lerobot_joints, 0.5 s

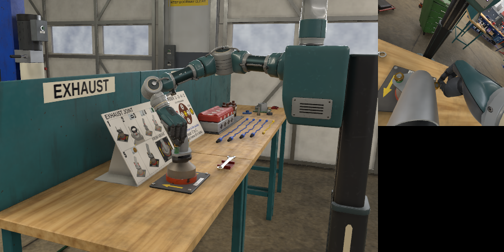R joints 95 19 -113 73 -49 91 61, 493 -43 170, 2 -9 -100, -97 24 -4, 0, tips 10 52 118, 16 56 124, 7 45 66, -10 41 58, -21 40 53. Torso joints 800. Base. Camera -4 1110 491, 36 -91 -20, -93 -37 2
{"j1.pos": 94.8, "j2.pos": 19.2, "j3.pos": -113.4, "j4.pos": 73.0, "j5.pos": -49.4, "j6.pos": 90.8, "j7.pos": 61.4, "grip.pos": 0, "thumb_x.pos": 10.3, "thumb_y.pos": 51.5, "thumb_z.pos": 117.8, "index_x.pos": 16.3, "index_y.pos": 56.2, "index_z.pos": 124.3, "middle_x.pos": 6.8, "middle_y.pos": 45.1, "middle_z.pos": 65.6, "ring_x.pos": -9.8, "ring_y.pos": 41.4, "ring_z.pos": 58.2, "little_x.pos": -21.4, "little_y.pos": 40.0, "little_z.pos": 52.7, "t1.pos": 799.8, "forward.pos": 0.0, "left.pos": 0.0, "turn_left.pos": 0.0}

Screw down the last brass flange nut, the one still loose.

{"j1.pos": 96.2, "j2.pos": 9.2, "j3.pos": -116.4, "j4.pos": 75.3, "j5.pos": -68.0, "j6.pos": 105.9, "j7.pos": 20.9, "grip.pos": 21, "thumb_x.pos": 16.7, "thumb_y.pos": 22.6, "thumb_z.pos": 124.9, "index_x.pos": 14.6, "index_y.pos": 66.9, "index_z.pos": 125.9, "middle_x.pos": 6.4, "middle_y.pos": 43.7, "middle_z.pos": 73.8, "ring_x.pos": -10.0, "ring_y.pos": 40.4, "ring_z.pos": 64.2, "little_x.pos": -21.6, "little_y.pos": 38.6, "little_z.pos": 59.3, "t1.pos": 799.7, "forward.pos": 0.1, "left.pos": 0.1, "turn_left.pos": 0.0}
